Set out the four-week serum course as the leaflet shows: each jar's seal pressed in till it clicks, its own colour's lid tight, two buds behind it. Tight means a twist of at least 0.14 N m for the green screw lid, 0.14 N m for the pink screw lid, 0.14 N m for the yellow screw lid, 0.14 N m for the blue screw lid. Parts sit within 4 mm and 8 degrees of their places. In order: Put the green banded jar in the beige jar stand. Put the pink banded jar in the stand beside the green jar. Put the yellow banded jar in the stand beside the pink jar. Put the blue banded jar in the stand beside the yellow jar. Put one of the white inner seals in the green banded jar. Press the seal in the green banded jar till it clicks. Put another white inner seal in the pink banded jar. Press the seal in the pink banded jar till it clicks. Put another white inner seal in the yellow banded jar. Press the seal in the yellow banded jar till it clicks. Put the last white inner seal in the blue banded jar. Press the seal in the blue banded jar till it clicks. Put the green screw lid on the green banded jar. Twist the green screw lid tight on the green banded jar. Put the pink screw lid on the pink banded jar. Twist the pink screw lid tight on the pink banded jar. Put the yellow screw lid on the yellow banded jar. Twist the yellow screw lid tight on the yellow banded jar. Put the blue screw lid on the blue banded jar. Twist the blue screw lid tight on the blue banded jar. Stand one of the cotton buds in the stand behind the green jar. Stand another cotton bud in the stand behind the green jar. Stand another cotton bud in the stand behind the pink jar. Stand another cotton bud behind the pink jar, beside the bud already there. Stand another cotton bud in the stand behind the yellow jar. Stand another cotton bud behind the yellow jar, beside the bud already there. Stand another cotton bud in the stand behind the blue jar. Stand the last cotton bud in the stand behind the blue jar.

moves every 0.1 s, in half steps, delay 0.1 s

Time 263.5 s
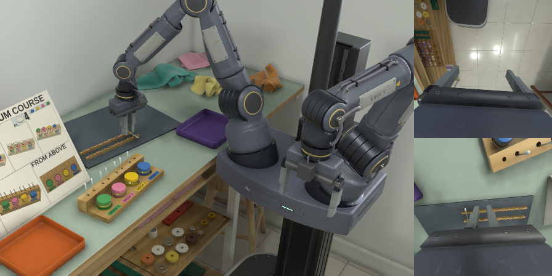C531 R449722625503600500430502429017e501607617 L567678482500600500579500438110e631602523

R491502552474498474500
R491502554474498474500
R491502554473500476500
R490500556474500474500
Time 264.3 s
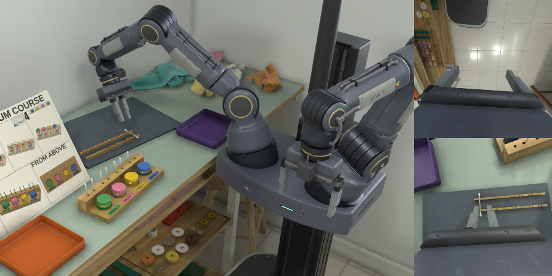C531 R444724647539584462431500428017e472632627 L566678482500600500579500438110e631602523

R503534514496500496500
R504524504
R504512500
R504504500
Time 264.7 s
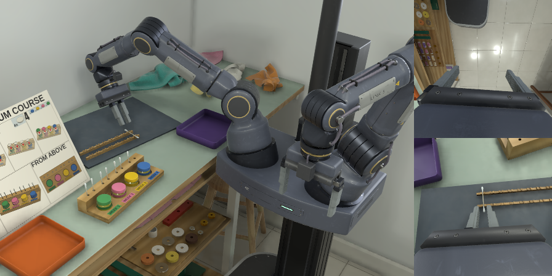C531 R444731651544579458431500428017e467641631 L567678482500600500579500438110e631602523

R502500502
hold
hold
hold
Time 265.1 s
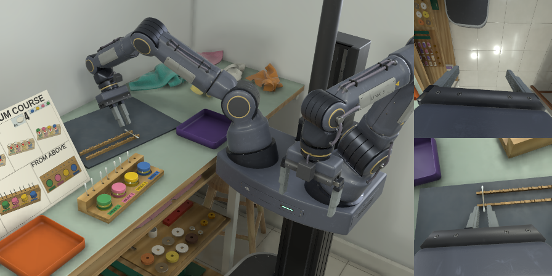C531 R444731651544580458431500428017e467642631 L566678482500600500579500438110e631602523

hold
R504496498
hold
R504498500
hold
R504498500
R504500500
R502510498
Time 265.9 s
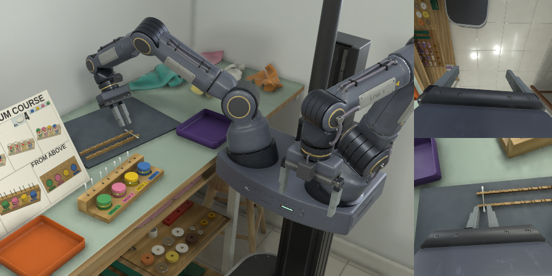C531 R445731651544580458431500428017e467641631 L566678482500600500579500438110e631602523

R500522496
R500524498
R500518500
R500512500
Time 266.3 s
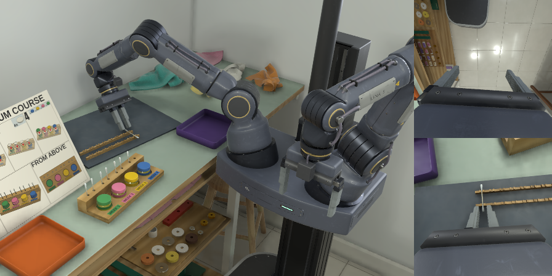C531 R444735650544580458431500428017e466644631 L566678482500600500579500438110e631602523

R502506500
R504504500
R504502500
hold
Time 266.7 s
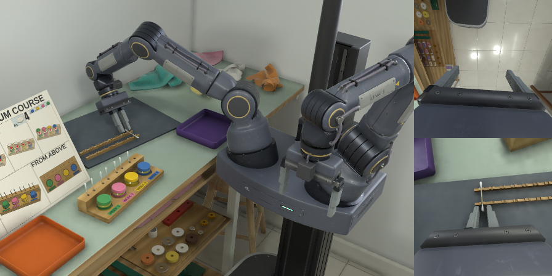C531 R444737650544580458431500428017e466645632 L566678482500600500579500438110e631602523

R504502500500498500483
hold
hold
hold
hold
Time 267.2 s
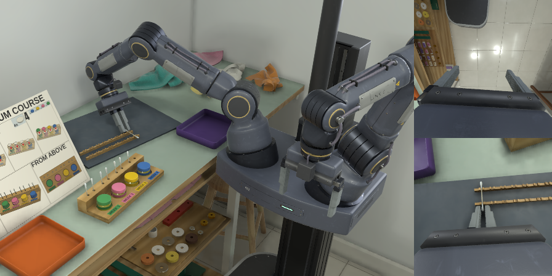C531 R444737650544580459431500427004e465645632 L567678482500600500579500438110e631602523

hold
R504488500
R506466502
R508436499
R511414491
